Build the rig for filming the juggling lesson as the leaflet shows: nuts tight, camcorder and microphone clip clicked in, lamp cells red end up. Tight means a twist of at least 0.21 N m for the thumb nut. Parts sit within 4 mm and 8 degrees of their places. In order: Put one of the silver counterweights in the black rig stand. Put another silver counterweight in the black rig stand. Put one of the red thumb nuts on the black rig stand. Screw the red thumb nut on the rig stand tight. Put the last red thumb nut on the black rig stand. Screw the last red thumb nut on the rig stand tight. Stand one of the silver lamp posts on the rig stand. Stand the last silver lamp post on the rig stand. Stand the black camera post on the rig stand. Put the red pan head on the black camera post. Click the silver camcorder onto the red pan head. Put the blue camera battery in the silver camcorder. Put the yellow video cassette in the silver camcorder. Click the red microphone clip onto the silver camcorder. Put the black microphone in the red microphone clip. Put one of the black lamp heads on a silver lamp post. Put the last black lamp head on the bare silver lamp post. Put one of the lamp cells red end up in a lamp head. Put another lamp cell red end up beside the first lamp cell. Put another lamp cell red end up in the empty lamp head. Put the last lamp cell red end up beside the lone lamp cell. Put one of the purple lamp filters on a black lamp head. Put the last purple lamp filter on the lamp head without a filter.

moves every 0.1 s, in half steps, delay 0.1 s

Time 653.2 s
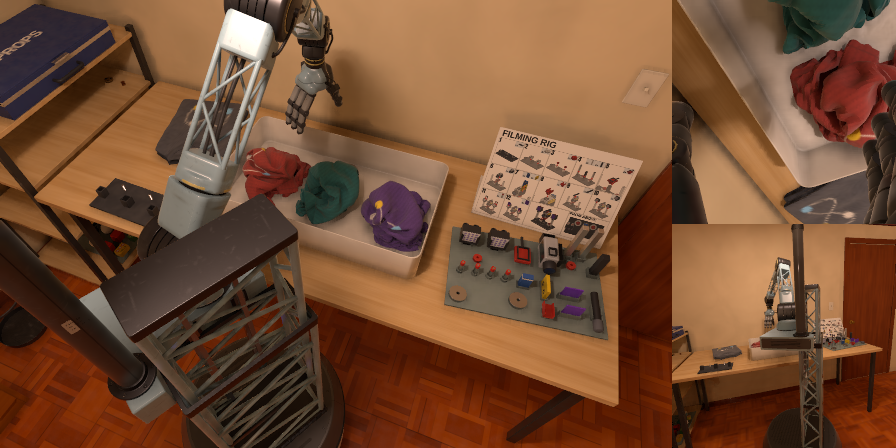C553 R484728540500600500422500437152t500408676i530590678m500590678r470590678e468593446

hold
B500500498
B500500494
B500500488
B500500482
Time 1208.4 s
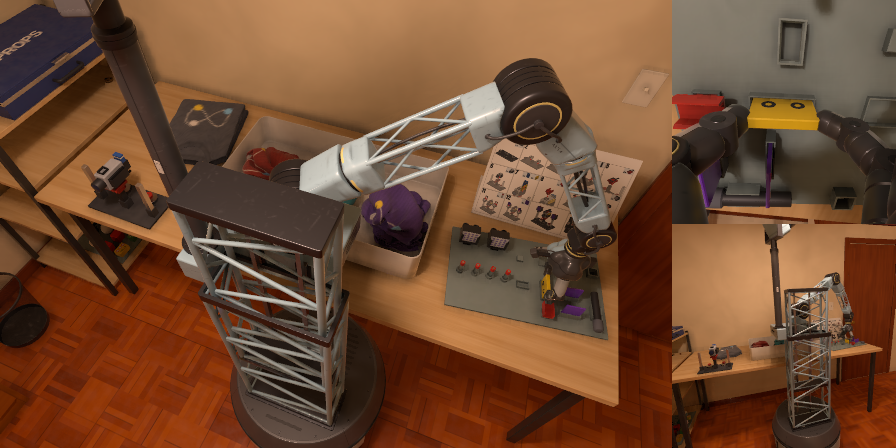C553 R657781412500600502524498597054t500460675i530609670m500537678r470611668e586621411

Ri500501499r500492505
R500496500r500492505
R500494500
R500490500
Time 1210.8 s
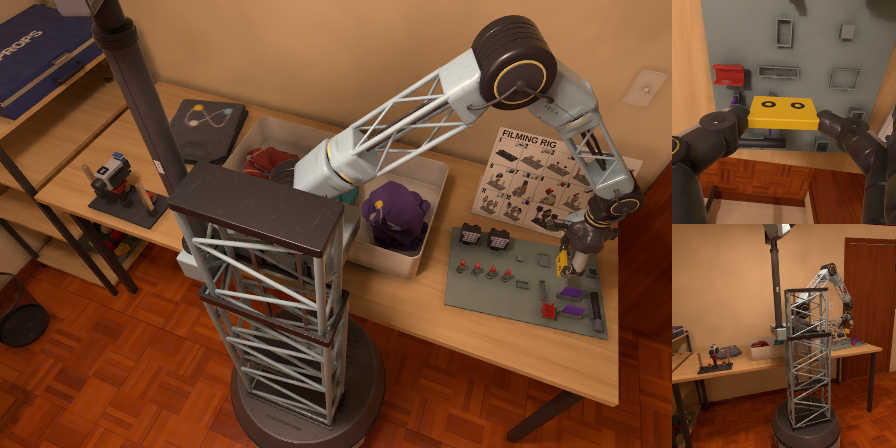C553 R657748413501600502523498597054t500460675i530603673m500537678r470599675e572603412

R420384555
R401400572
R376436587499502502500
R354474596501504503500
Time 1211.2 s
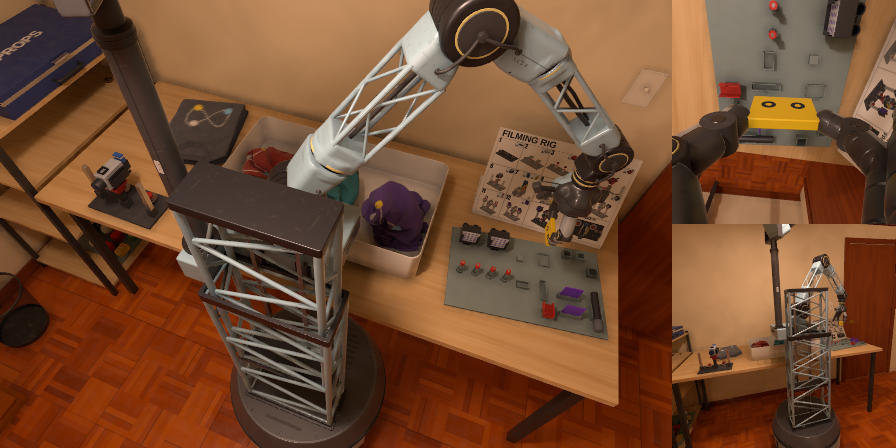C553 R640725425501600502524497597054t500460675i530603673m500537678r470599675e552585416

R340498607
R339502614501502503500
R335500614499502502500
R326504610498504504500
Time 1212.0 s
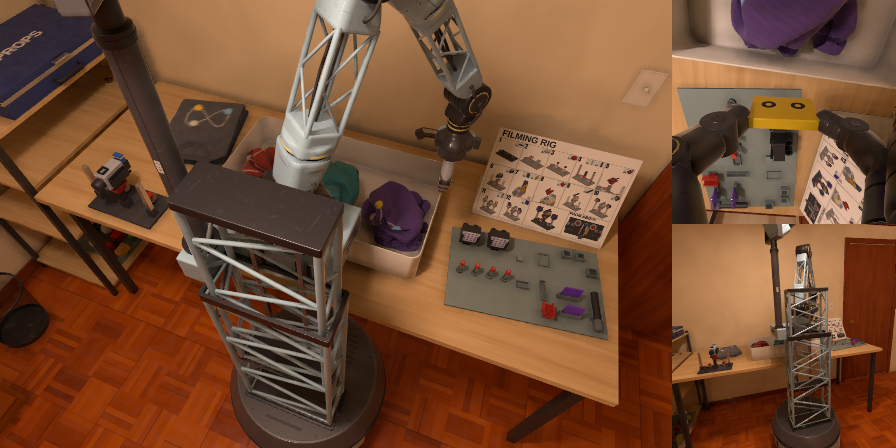C553 R573725469501600502528498596054t500460675i530603673m500537678r470599675e512567428

R327502588501504503500
R331504583
R334500583503502504500
R333496580503502504500
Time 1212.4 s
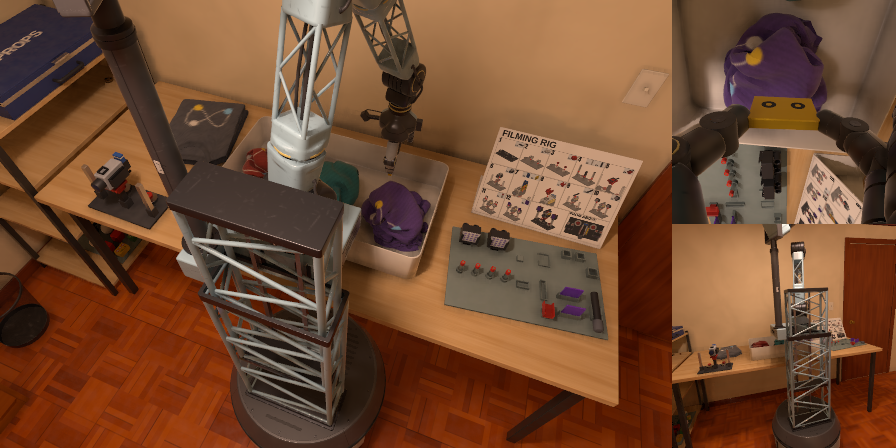C553 R538725486501600502530498595053t500460675i530603673m500537678r470599675e497564429

R335492576
R337498568500502504500
R339502563
R340502556501502503500
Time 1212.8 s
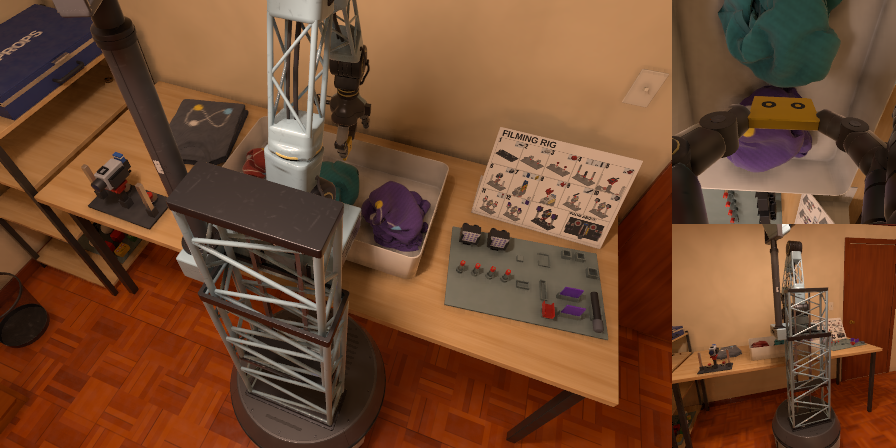C553 R505724501501600502532498595053t500460675i530603673m500537678r470599675e488563431

R340500552503502504500
R340500548503502504500
R342500544
R341498537500502504500
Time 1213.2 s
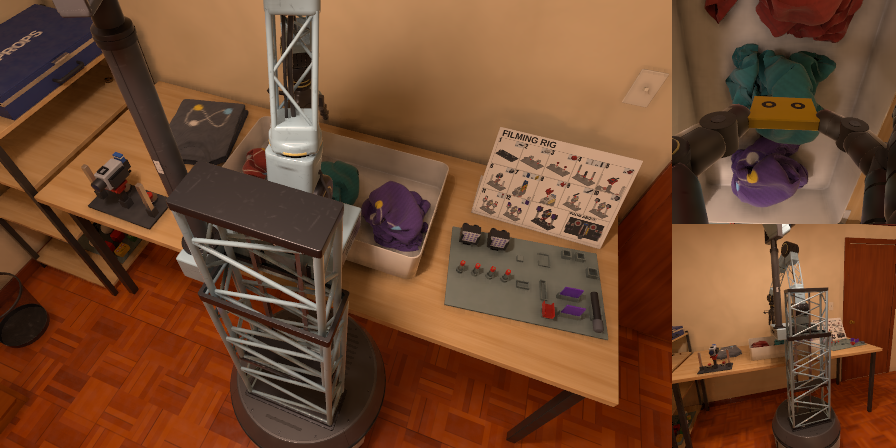C553 R473724511501600502533497594053t500460675i530603673m500537678r470599675e483564437

R339496525500504504500
R337494515
R335496506501502503500e465514545
R337502497
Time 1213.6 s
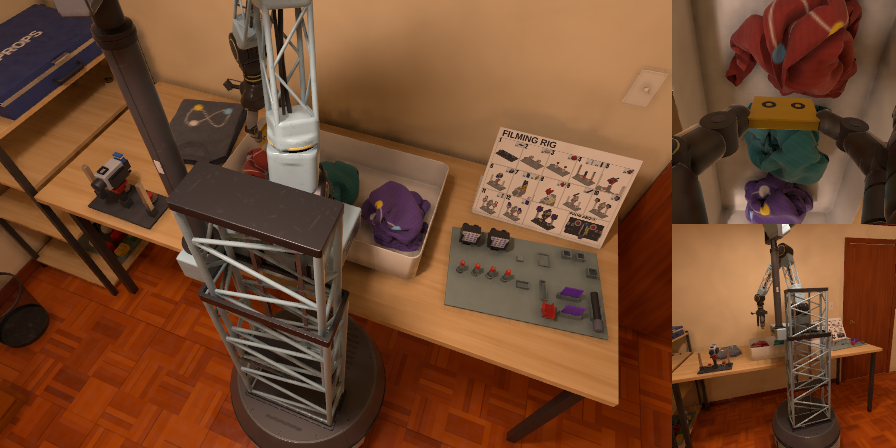C553 R440723516501600502535498594053t500460675i530603673m500536678r470599675e476566446

R342504493501502503500
R343504485
R342504478501502503500
R344504470
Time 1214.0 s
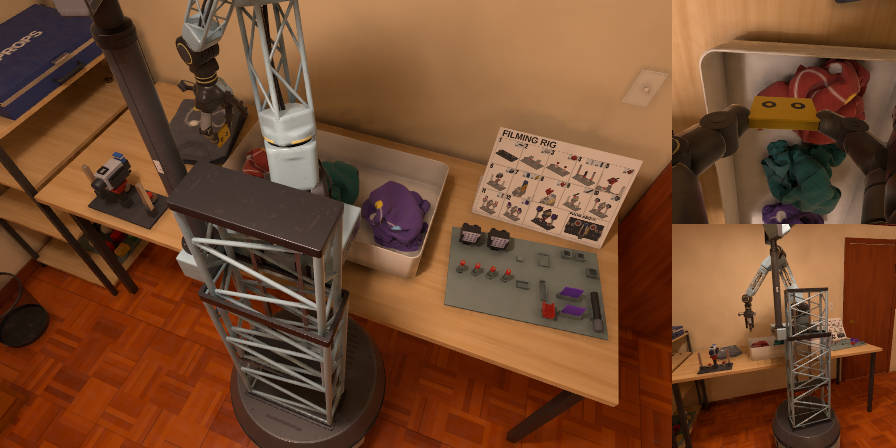C553 R407724513501600502536497593053t500460675i530603673m500536678r470599675e466570456

R342502464499502502500e430528535
R337500460501502503500
R332498457501502503500
R331498455
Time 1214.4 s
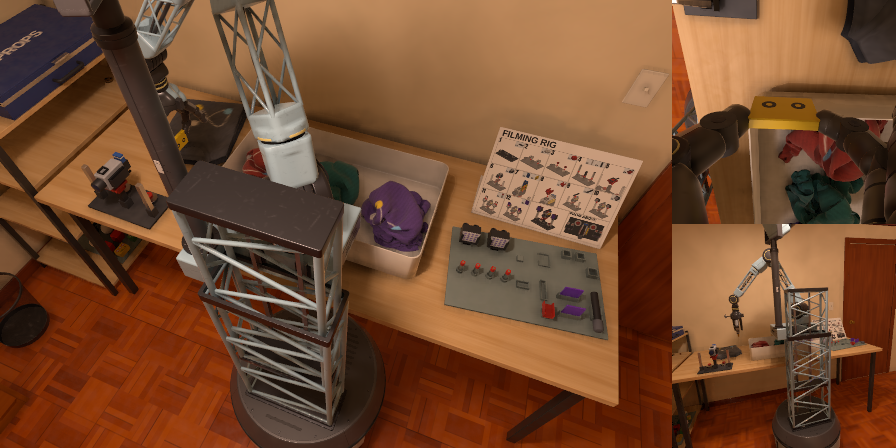C553 R375724506501600503538497592053t500460675i530603673m500536678r470599675e451576463

R341498457
R359500461
R380500469e430540513
R398506476
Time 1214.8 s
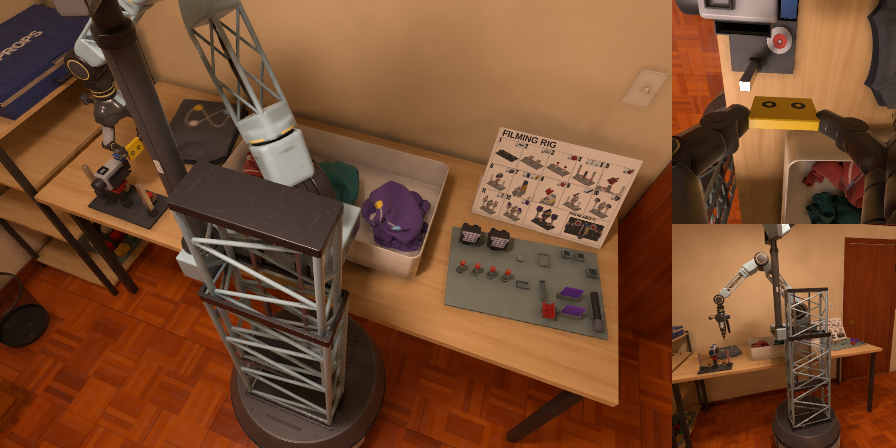C553 R343724498501600502538497592053t500460675i530603673m500536678r470599675e432584466

R424520483
R449532487
R473534492
R488528497
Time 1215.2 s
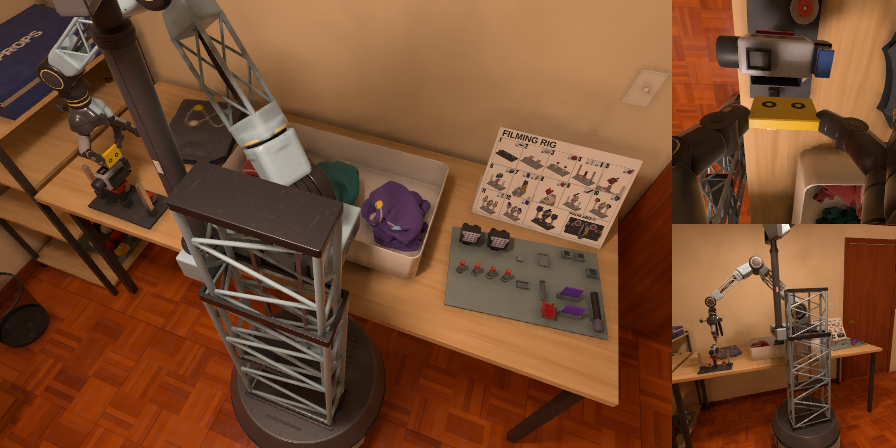C553 R328729494501600502538498592053t500460675i530603673m500536678r470599675e420592468

R498516499
hold
hold
hold
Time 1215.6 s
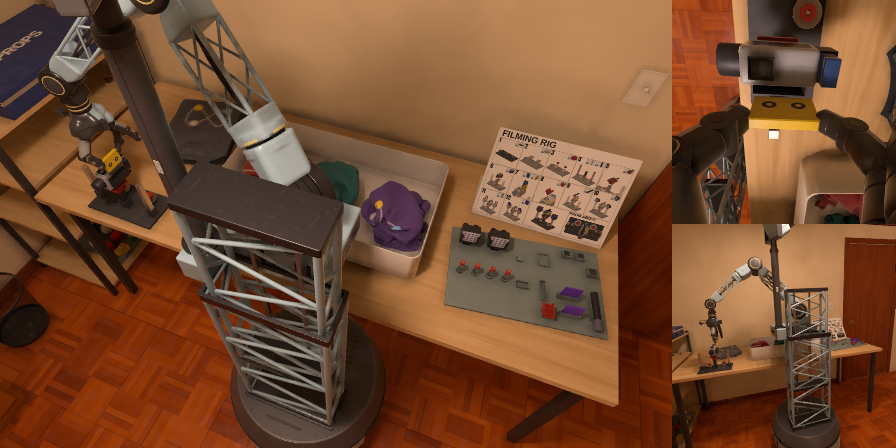C553 R327732494500600503538498592053t500460675i530603673m500536678r470599675e417594469

hold
R498502499
R497506496
R497512496499502502500
R499516497
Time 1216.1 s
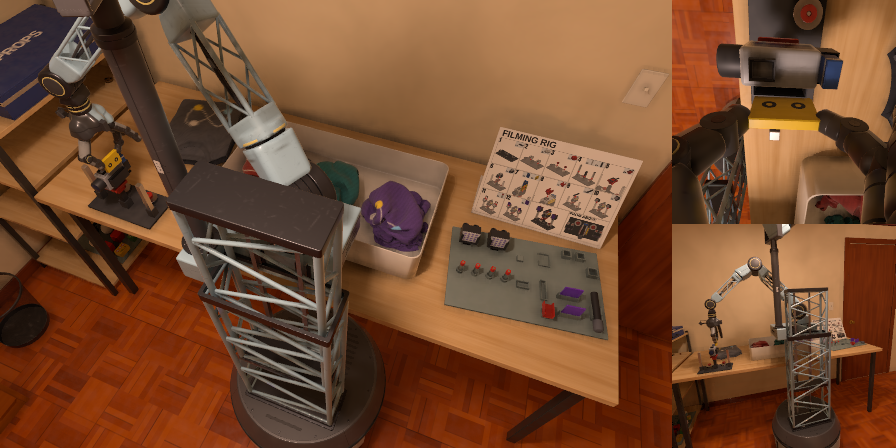C553 R327733494500600503538498592053t500460675i530603673m500536678r470599675e417594469

R499520497499502502500
R497522496
R497518496
R500510500
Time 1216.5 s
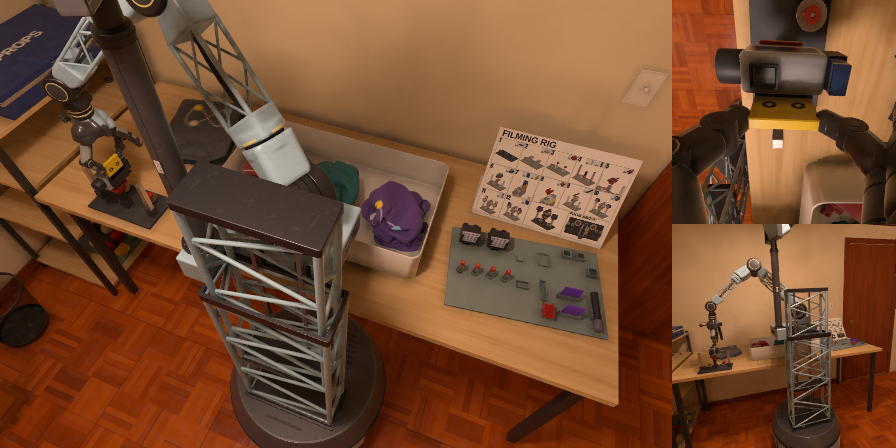C553 R326737493499600502539499592053t500460675i530603673m500536678r470599675e416596470

R500504500499502502500
hold
R500500500500500500500
hold
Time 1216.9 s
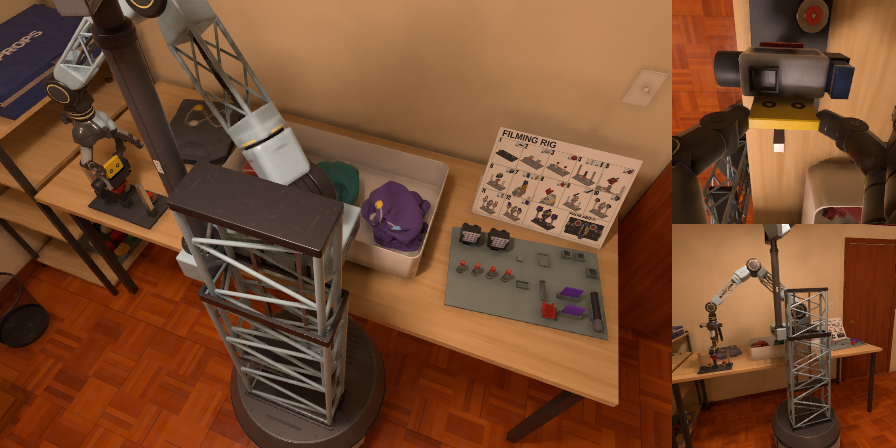C553 R326738493498600502540499592053t500460675i530603673m500536678r470599675e415596471

hold
R502500501
R504500502
R504502502
R502504501
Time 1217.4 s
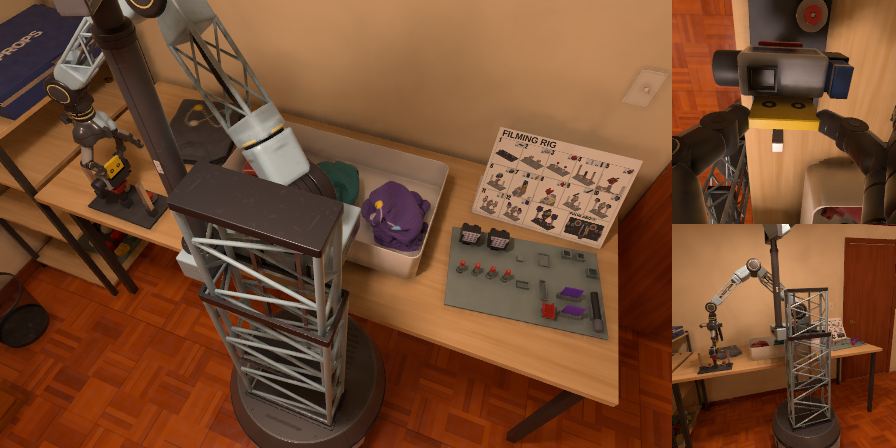C553 R327738494499600502540499592053t500460675i530603673m500536678r470599675e415597471

R500506500
R501506498
R501506498
R500508500
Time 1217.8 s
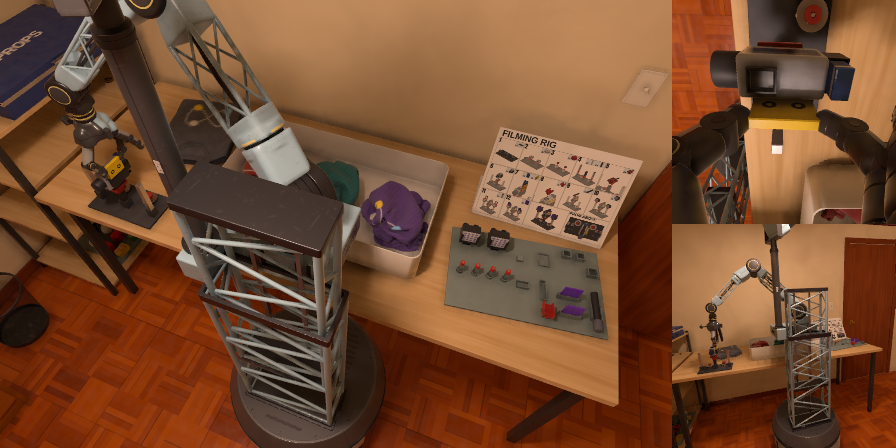C553 R327739494499600502540499592053t500460675i530603673m500536678r470599675e415597471

R500508500
R501508498
R502508496
R501510498
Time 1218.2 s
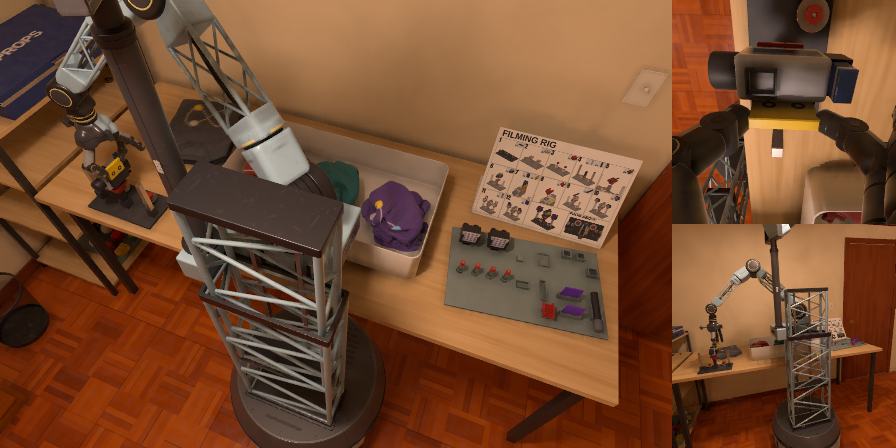C553 R327741493499600502540499592053t500460675i530603673m500536678r470599675e414598471

R500510500
R500508500
R500504500
R500504500
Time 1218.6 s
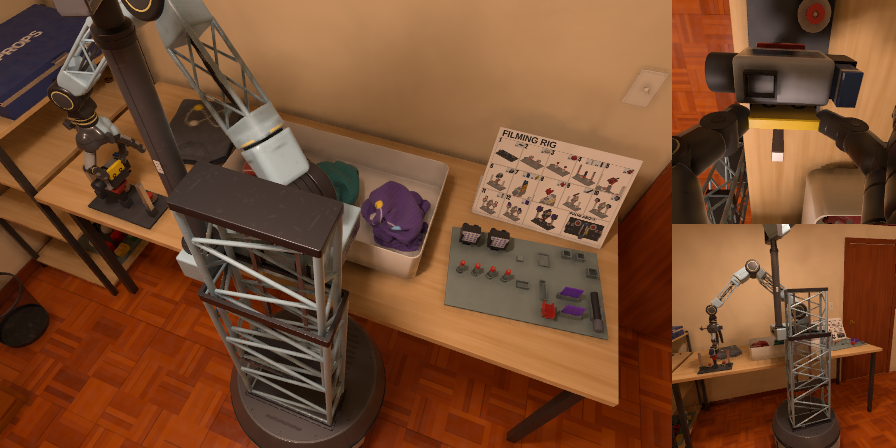C553 R327743493499600502540499592053t500460675i530603673m500536678r470599675e413599472

hold
hold
hold
Rt500508499i500502499m500488498
Rt500500499i500501500m500499500
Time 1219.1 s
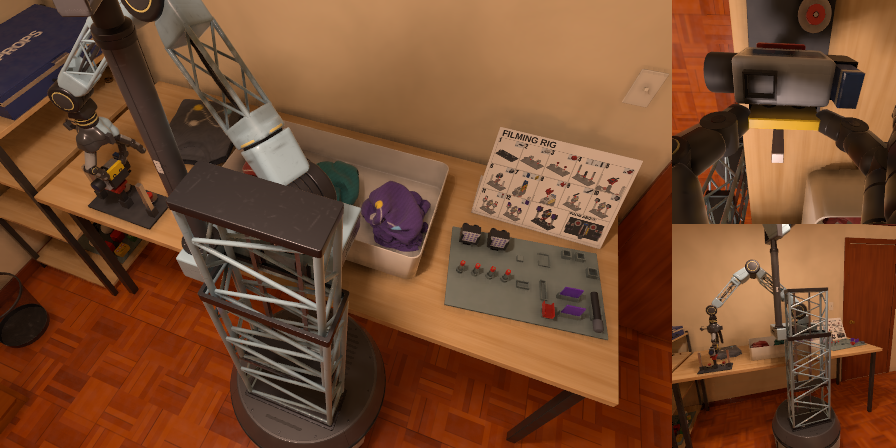C553 R326743493499600502540499592053t500460675i530603673m500536678r470599675e413599472

Rt500499500m500501500
hold
Rt500499500i500499501
Rt500499500i500501499m500501500r500502499
Rt500495500i500503498m500505500r500505497
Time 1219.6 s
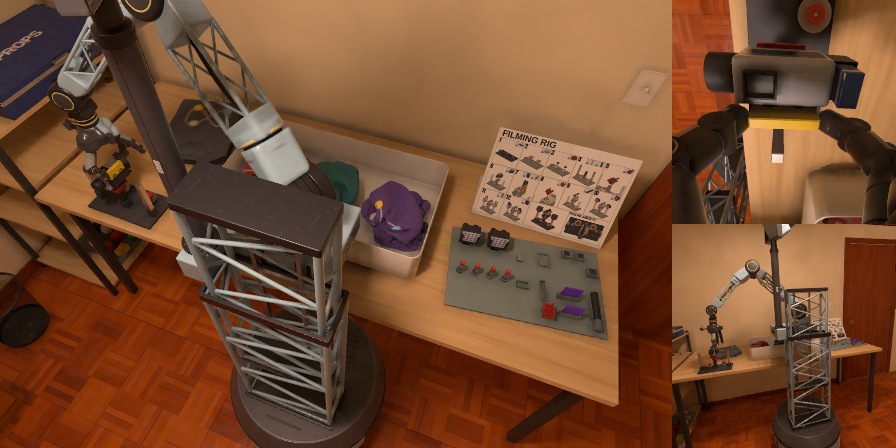C553 R326743493499600502540499592057t500458675i530604673m500539678r470599675e413599472

Rt500493501i500513491m500507500r500514491
Rt500493501i500514490m500505500r500518488
Rt500494501i500512491m500502500r500515489
Ri500510492r500511491
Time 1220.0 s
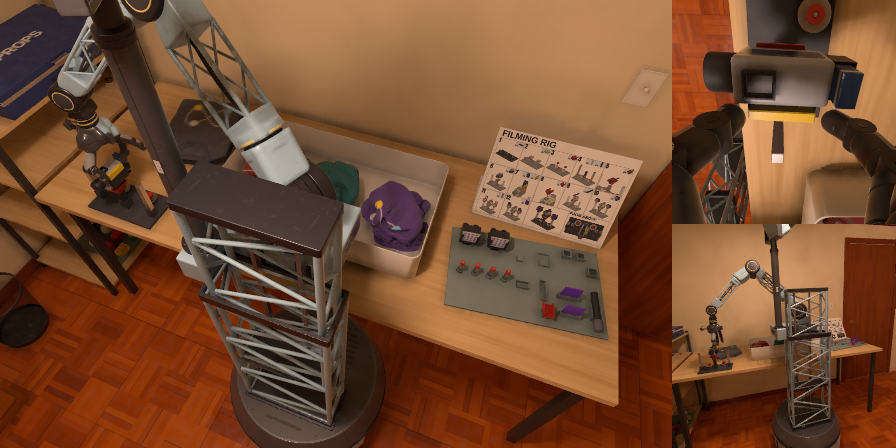C553 R326743493499600502540499592068t500453676i530613666m500544678r470612667e413599472

Rt500497500i500507494r500507494
Rt500501500r500505496
Rt500502500i500502498
Ri500504496
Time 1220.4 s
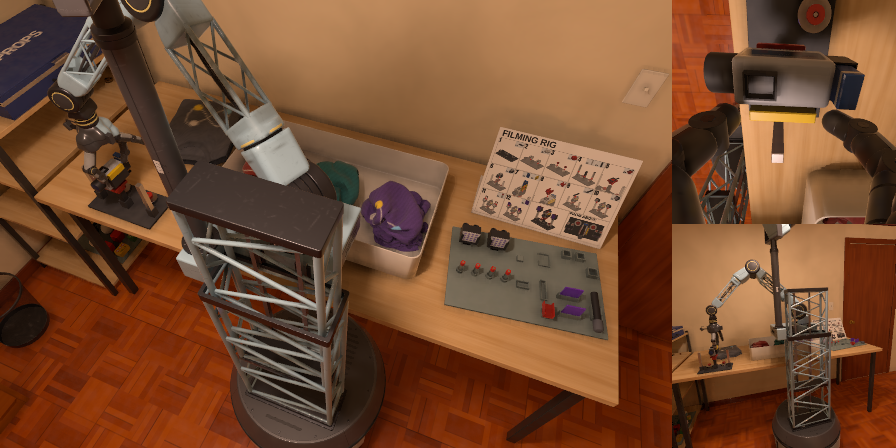C553 R326743493499600502540499592072t500450676i530622660m500545678r470623658e413599472

R501494498
R503482499
R501468498t500501500
R498458499t500502500e519486498
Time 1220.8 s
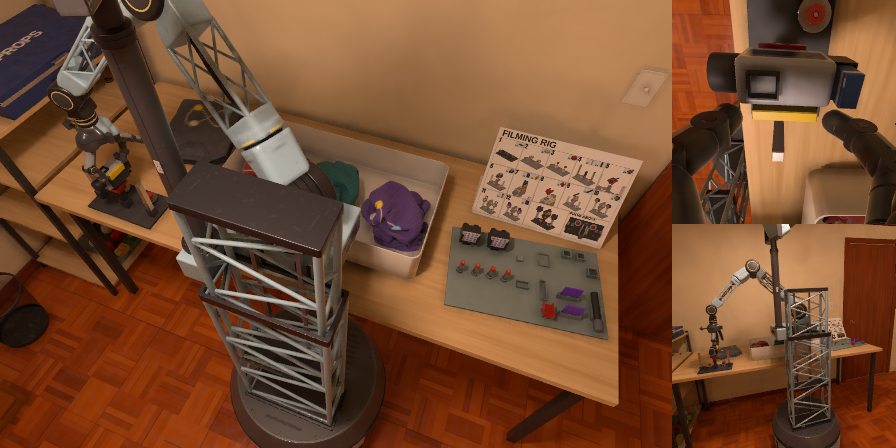C553 R327742493499600502540499592070t500451676i530622660m500545678r470624657e413598471

R496464498
R500480500
R500494500
hold
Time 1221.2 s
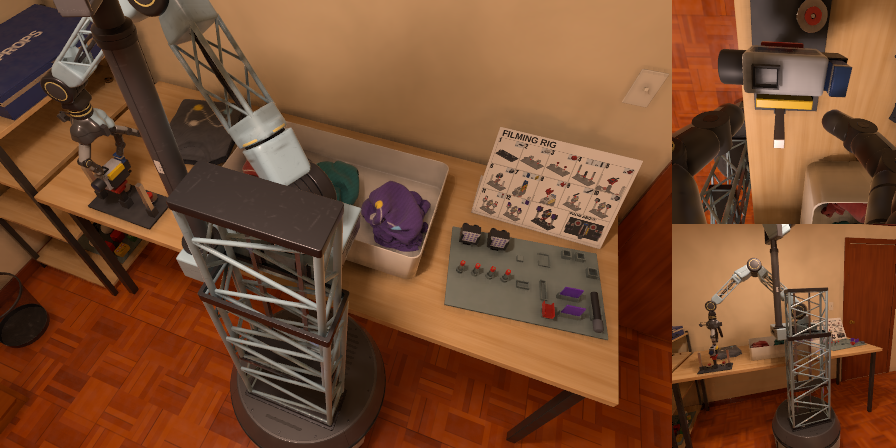C553 R326735493498600502540499592069t500453676i530622660m500545678r470624657e416596470

hold
R504486502t500504500i500503497m500496500
R512474503t500507500m500493500
R532468513t500510500i500503497m500490500
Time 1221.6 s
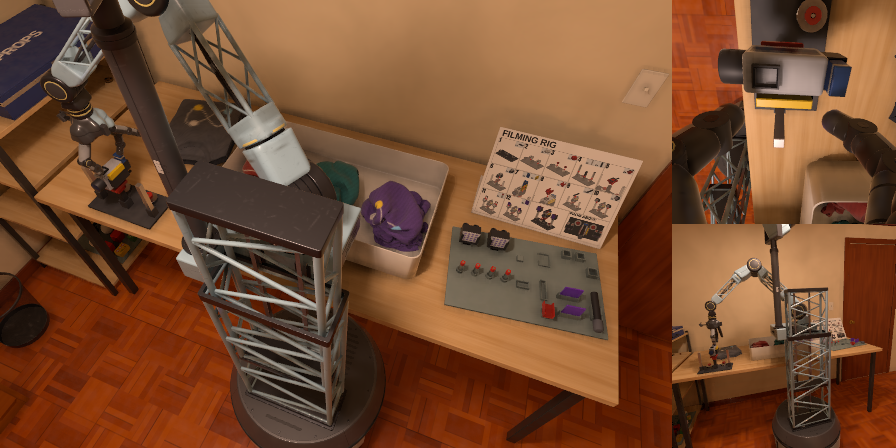C553 R326735493499600502540499592067t500453676i530622660m500544678r470624657e417595470

R554474521t500511500m500489500
R583484531t500512500m500489500
R606494537t500503499m500496499
R626500547t500508498i500501499m500489497r500496503
